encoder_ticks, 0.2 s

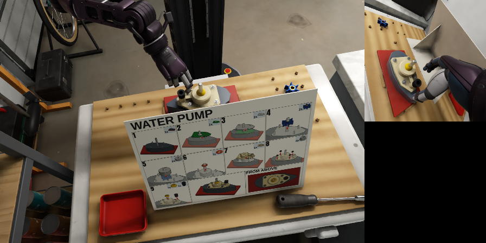R joints 68 84 -70 129 71 -57 29, 420 -259 163, 0 0 -100, 93 36 0, 65, tips 13 0 105, 20 76 105, 5 79 105, -9 34 55, -18 32 51. Torso joints 695. Base. Camera 846 -351 737, -46 8 -88, 37 92 -11
2822,3003,1253,3514,2852,1401,2373,65,13,0,105,20,76,105,5,79,105,-9,34,55,-18,32,51,695,0,0,2048

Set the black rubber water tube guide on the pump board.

2813,2983,1248,3481,2841,1413,2360,45,13,12,105,20,64,105,5,67,105,-9,34,55,-17,32,51,695,0,0,2048
